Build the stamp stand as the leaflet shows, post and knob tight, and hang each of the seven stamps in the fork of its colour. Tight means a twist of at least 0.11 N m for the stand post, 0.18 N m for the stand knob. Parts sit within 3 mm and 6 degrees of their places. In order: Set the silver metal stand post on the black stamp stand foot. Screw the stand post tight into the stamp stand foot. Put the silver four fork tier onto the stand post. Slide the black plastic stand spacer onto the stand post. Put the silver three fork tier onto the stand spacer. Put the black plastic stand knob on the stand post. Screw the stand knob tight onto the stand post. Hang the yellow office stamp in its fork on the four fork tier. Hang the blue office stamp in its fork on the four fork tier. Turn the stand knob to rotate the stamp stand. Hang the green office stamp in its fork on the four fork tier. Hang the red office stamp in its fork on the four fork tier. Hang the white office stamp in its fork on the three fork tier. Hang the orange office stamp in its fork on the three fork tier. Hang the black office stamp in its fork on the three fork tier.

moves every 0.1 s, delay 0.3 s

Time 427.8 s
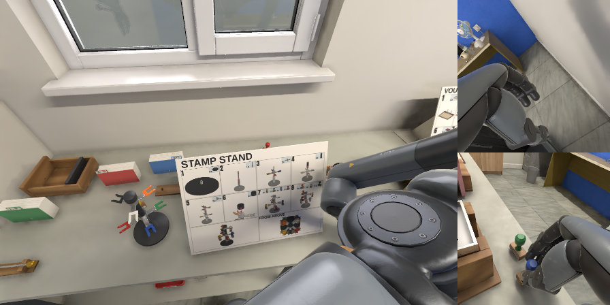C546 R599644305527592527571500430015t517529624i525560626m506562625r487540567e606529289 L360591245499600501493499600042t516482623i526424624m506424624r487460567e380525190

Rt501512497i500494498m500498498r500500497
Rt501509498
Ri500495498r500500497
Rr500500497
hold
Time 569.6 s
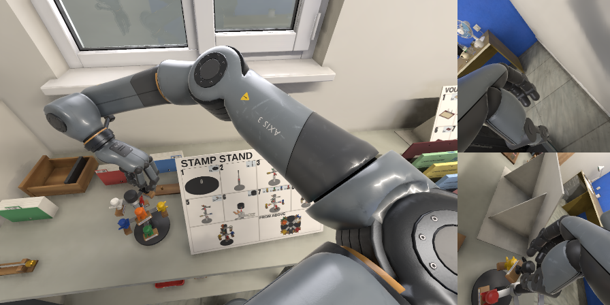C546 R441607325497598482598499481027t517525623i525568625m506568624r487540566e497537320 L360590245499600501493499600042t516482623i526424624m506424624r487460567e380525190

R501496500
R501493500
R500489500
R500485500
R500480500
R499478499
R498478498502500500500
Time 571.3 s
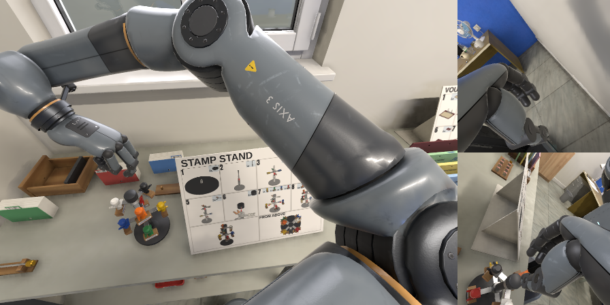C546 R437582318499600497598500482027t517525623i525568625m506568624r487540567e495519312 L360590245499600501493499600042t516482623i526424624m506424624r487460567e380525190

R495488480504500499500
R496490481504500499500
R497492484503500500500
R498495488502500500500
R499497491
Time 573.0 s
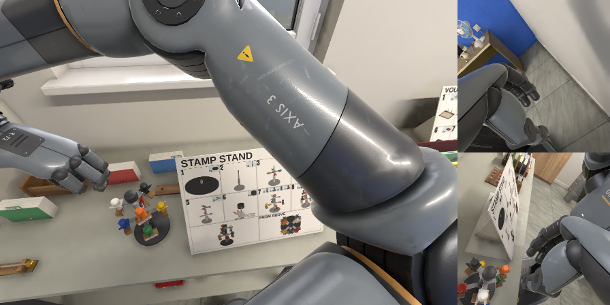C546 R434572302501599511598500482027t517525623i525568625m506568624r487540567e491511302 L360590245499600501493499600042t516482623i526424624m506424624r487460567e380525190

done
